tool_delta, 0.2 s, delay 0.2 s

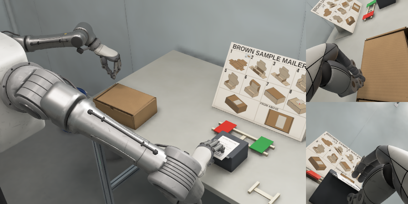R 143 963 1043, 56 57 60, 39 -82 42, 32, tips 15 26 134, 25 75 135, 6 75 135, -11 76 131. L -254 892 1531, 0 100 0, -99 0 14, 0, tips 19 -52 132, 25 -58 137, 5 -48 131, -11 -56 132. Base. Camera 1846, -4 57 82, 100 8 0

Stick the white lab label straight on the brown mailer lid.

R501505506500500500499t500500500r500501500 L501501500t502476487i496521490m500502499r500499500 B500500500
